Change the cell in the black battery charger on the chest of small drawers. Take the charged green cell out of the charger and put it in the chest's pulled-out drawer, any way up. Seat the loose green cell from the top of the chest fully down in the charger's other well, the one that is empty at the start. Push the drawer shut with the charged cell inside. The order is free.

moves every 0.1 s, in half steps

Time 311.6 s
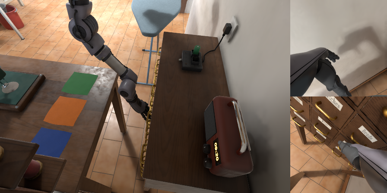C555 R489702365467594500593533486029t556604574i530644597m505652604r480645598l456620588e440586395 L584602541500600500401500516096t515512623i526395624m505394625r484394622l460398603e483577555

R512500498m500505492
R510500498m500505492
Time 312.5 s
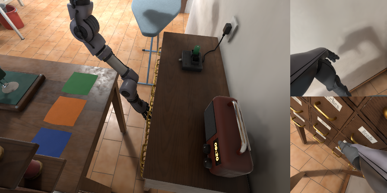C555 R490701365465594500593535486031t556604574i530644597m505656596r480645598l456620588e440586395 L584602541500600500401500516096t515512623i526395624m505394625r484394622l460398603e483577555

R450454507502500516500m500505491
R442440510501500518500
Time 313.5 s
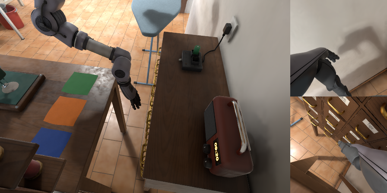C555 R472668367444583503582556488030t556604574i530644597m505654602r480645598l456621587e412576391 L584602541500600500401500516096t515512623i526395624m505394625r484394622l460398603e483577556

Rl500502498
hold
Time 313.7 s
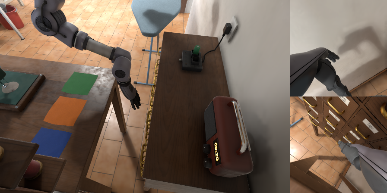C555 R472668367444583503582556488030t556604574i530644597m505653602r480645598l456621587e412576391 L584602541500600500401500516096t515512623i526395624m505394625r484394622l460398603e483577555

hold
Rl500502498
R500498500
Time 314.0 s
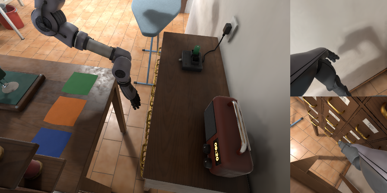C555 R472668367444583503582556488030t556604574i530644597m505653602r480645598l456622585e412576391 L584602541500600500401500516096t515512623i526395624m505394625r484394622l460398603e483577555

Rl500501498
hold
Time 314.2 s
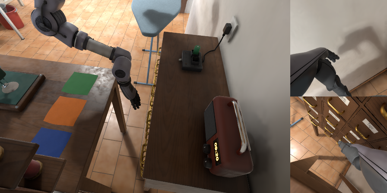C555 R472667367444583503582556488030t556604574i530644597m505653602r480645598l456623585e412576391 L584602541500600500401500516096t515512623i526395624m505394625r484394622l460398603e483577555

hold
Rl500501499
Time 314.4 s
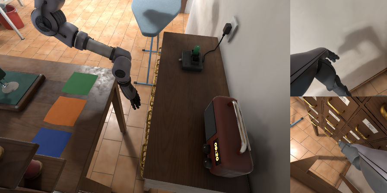C555 R472667367444583503582556488030t556604574i530644597m505653602r480645598l456621586e412576391 L584602541500600500401500516096t515512623i526395624m505394625r484394622l460398603e483577555

hold
hold
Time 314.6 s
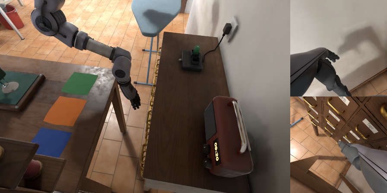C555 R472667367444583503582556488030t556604574i530644597m505653602r480645598l456622585e412576391 L584602541500600500401500516096t515512623i526395624m505394625r484394622l460398603e483577555

Rl500501498
hold
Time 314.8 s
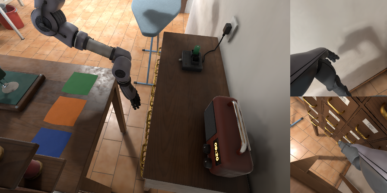C555 R472667367444583503582556488030t556604574i530644597m505653602r480645598l456622586e412576391 L584602541500600500401500516096t515512623i526395624m505394625r484394622l460398603e483577555

hold
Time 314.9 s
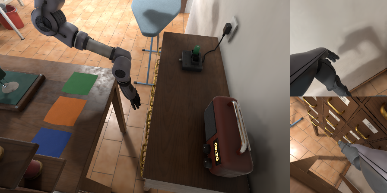C555 R472667367444583503582556488030t556604574i530644597m505653602r480645598l456621587e412576391 L584602541500600500401500516096t515512623i526395624m505394625r484394622l460398603e483577555

Rl500501499
hold
Rl500502498
Rl500502498
done
